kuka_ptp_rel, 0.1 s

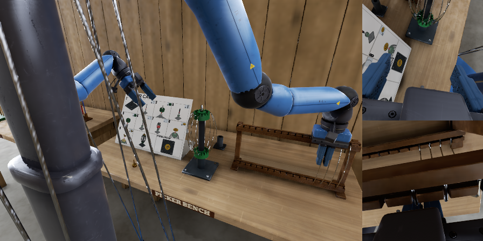R joints 51 21 65 0 -86 -48, 382 -587 898, 0 0 -100, -5 -100 0, 9. L joints 4 -14 124 44 -104 -75, 353 83 1057, 6 -67 -74, -100 -9 0, 94. Torso joints 841. Base. Camera -331 -381 1309, 84 38 -40, 40 -92 -3

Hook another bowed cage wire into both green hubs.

R: PTP_REL {A1 -0.07, A2 0.15, A3 -0.21, A4 0.00, A5 0.06, A6 0.07}
R: GRIP(9.5)
